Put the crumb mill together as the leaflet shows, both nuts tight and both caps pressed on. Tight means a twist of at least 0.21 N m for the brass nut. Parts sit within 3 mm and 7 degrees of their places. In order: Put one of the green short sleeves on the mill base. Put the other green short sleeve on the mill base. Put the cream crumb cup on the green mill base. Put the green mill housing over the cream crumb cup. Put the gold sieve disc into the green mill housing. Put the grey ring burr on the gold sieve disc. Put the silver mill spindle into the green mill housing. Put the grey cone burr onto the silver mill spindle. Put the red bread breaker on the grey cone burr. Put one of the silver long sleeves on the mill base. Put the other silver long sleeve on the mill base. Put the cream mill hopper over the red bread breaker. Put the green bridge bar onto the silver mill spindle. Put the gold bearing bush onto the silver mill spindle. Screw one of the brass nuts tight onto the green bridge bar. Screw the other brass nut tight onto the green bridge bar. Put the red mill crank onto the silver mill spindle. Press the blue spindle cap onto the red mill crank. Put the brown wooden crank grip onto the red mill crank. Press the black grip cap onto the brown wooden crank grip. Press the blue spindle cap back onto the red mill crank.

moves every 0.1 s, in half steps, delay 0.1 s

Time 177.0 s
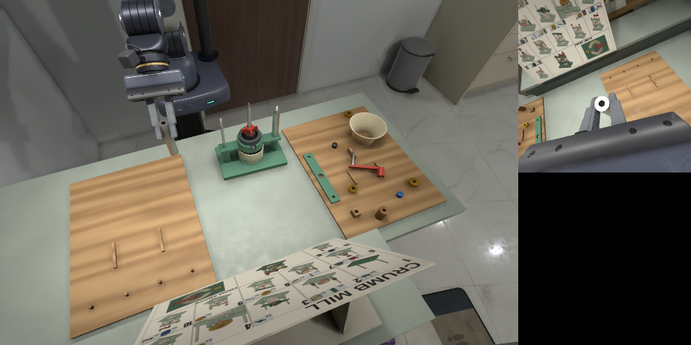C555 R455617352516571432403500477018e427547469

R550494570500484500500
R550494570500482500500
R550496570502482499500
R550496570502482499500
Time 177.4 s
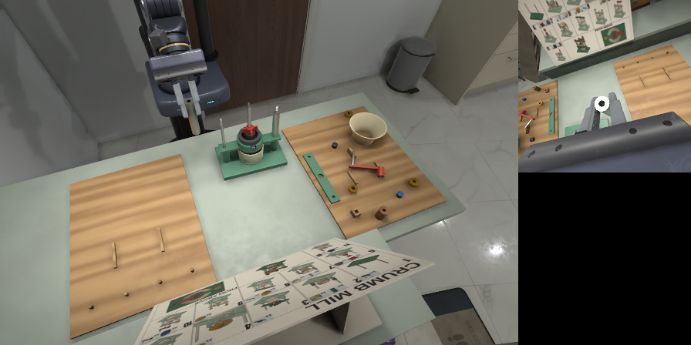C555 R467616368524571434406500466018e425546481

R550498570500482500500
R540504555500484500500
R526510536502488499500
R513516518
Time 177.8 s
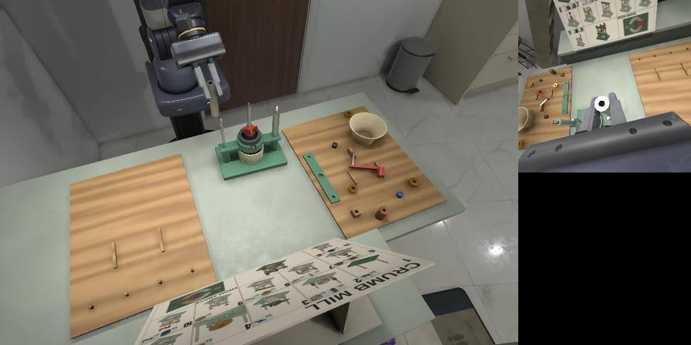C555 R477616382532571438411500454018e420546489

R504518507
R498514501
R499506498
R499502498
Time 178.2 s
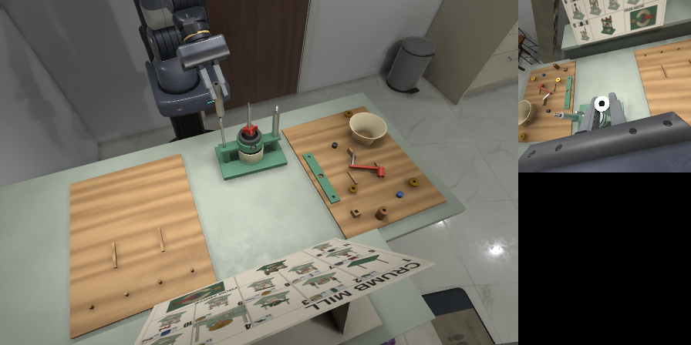C555 R479620385534572439412501452018e420546489

hold
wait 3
R499500498
R497500497
hold
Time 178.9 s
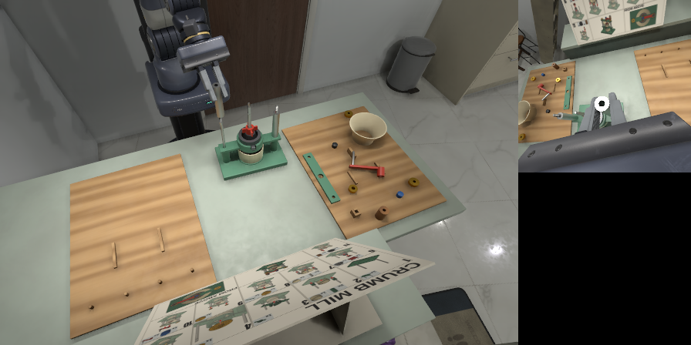C555 R478620384534572439412501452018e421546488

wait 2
R498500501
hold
R498502501
R497504500
R497506500
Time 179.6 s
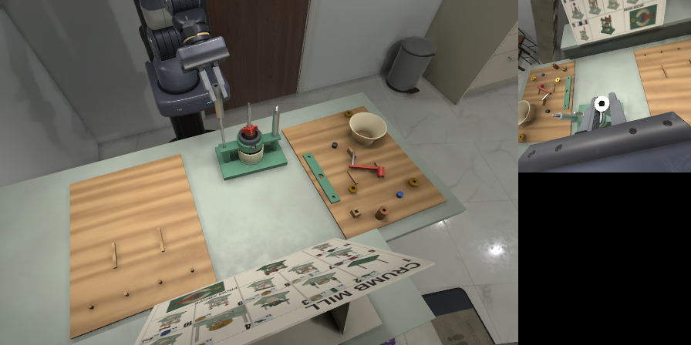C555 R478621385534572439412501452018e421546488

R497508500
R497510500
R498512501
R498514501
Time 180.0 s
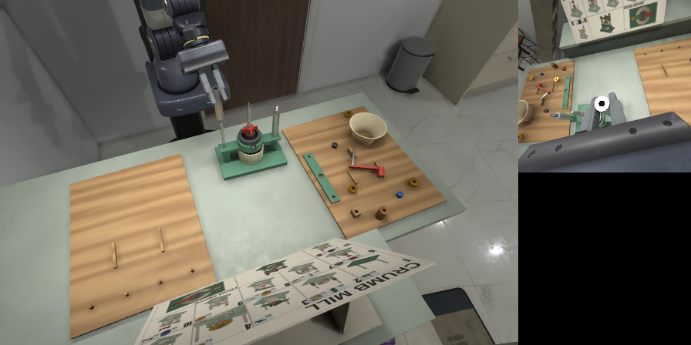C555 R478623385534572439412501452018e421546488

R498516501
R499524498
R499536498
R499548498
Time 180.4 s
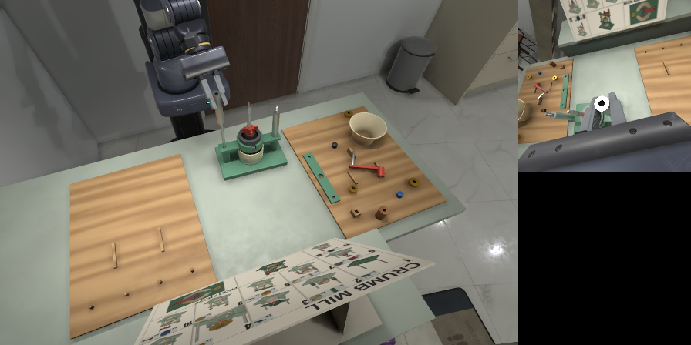C555 R478628385534571439412501452018e422546486

R499564498501500502500
R499556498
R497552500
R496550501
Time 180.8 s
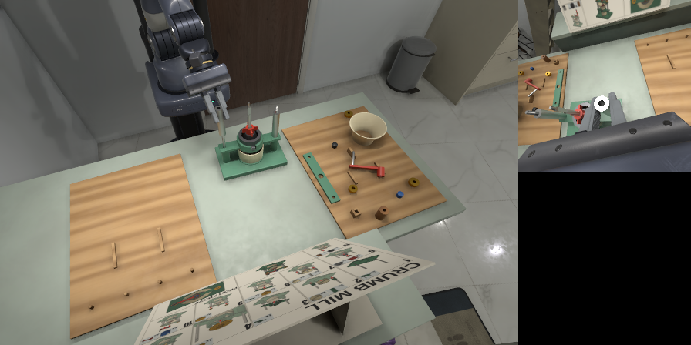C555 R478640384534572439412500452018e426546480

R496550501
R496542501
R498530501
R498520501
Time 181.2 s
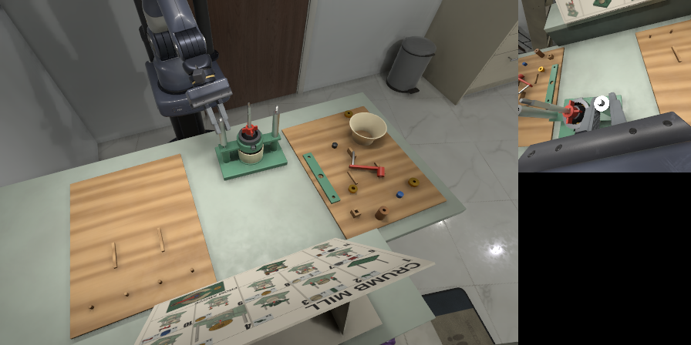C555 R478650384534572439412500452018e430546472

R498514501
R498508501
hold
R498500501
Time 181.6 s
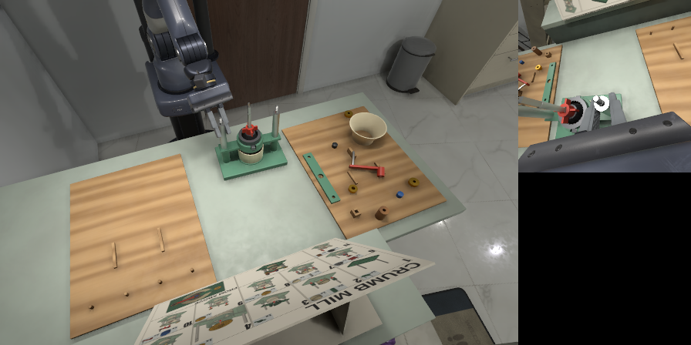C555 R478653385534572439412500452018e431547469

hold
hold
R498500501500500500522
hold
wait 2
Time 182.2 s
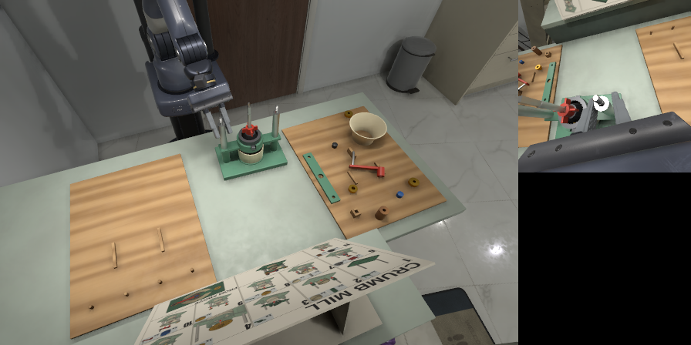C555 R478653385534572439412500452032e431547469

hold
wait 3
R498496501
R497492505
R492482512
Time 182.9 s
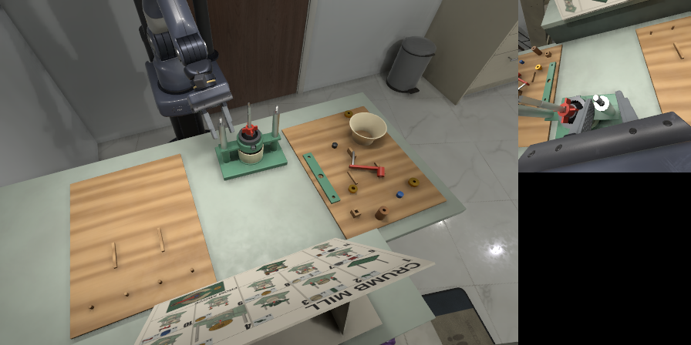C555 R478652385534572439412500452040e431547469

R487470522
R484462527
R484458527501500502500
R484456524505500503500
